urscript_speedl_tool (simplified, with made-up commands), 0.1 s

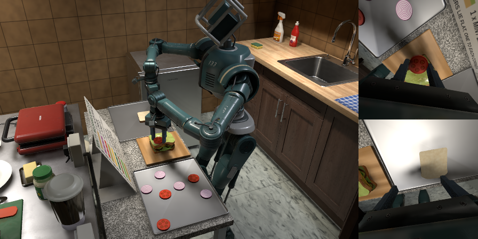R -150 783 1458, 0 100 0, -34 0 94, 110. L -96 808 1150, 0 100 0, -89 0 45, 46. Base. Camera 915, 0 52 85, 100 0 0

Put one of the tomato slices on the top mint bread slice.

right: speedl(in_tool([0.000, 0.000, 0.000, 0.00, 0.00, 0.00]), a=5)
right: rq_move(0)
left: speedl(in_tool([-0.070, 0.058, 0.031, 0.00, 0.00, 0.00]), a=5)
left: rq_move(151)
set_base([0.000, 0.000, 0.00])
